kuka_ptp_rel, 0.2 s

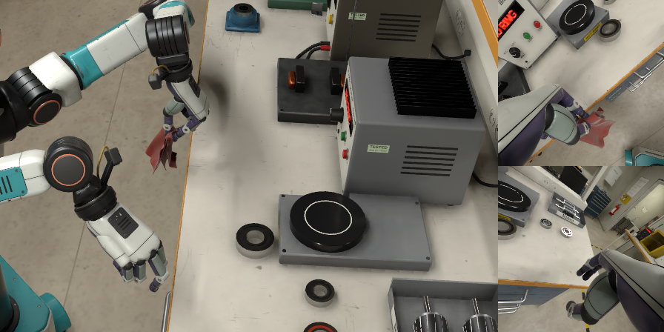R joints 139 15 -97 76 -88 72 -131, 670 48 121, 1 1 -100, 96 26 1, 50, tips 15 15 122, 24 80 123, 6 80 123, -9 31 78, -18 32 70. L joints 5 103 48 121 108 -110 81, 396 344 80, -32 -29 -90, -67 -60 43, 0, tips 16 -39 122, 24 -51 120, 5 -49 123, -8 -29 64, -17 -31 57. Torso joints 135. Camera 1336 -419 1075, -51 54 -67, 69 72 5

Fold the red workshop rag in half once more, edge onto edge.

R: GRIP(49.8)
L: PTP_REL {A1 -0.41, A2 -1.05, A3 -1.08, A4 2.92, A5 -0.92, A6 0.92, A7 3.57}
